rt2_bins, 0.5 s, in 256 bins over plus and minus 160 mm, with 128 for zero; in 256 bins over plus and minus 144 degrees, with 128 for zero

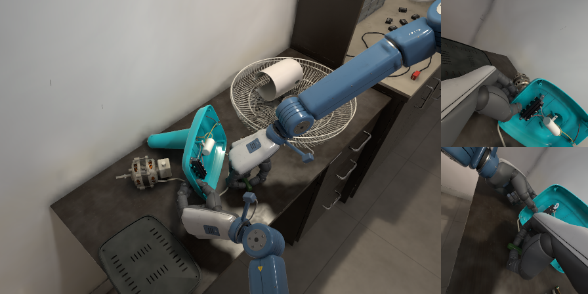R 685 -111 749, 1 0 -100, 49 87 1, 1, tips 24 50 154, 26 82 156, 9 62 97, -14 58 86, -30 57 78. L 763 33 816, 81 -53 -27, -51 -85 14, 1, tips 23 -56 175, 34 -80 177, 9 -76 177, -14 -61 79, -31 -59 73. Camera 324 402 1636, 45 -48 -75, -72 -69 2

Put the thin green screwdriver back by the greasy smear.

0 128 129 134 128 128 128 255 128 126 129 128 130 129 128 128 131 127 128 130 128 128 130 128 128 128 128 128 128 255 128 128 128 128 128 128 128 128 128 128 128 128 128 128 128
